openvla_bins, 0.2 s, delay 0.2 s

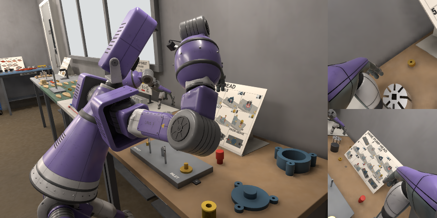R 146 -57 806, 7 95 29, 58 -28 77, 96, tips 15 -12 123, 21 106 124, 4 106 125, -13 107 122. L 14 -23 1498, 7 95 30, -82 22 -53, 90, tips 15 6 124, 23 -99 125, 6 -100 125, -10 -40 66. Base. Camera 517, -7 -95 -30

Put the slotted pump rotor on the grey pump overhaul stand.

128 128 128 128 128 128 255 128 128 128 128 128 128 128 128 128 128 128 128 129 148 132 128 130 128 239 128 128 128 128 128 128 128 128 128 128 128 128 128 128 128
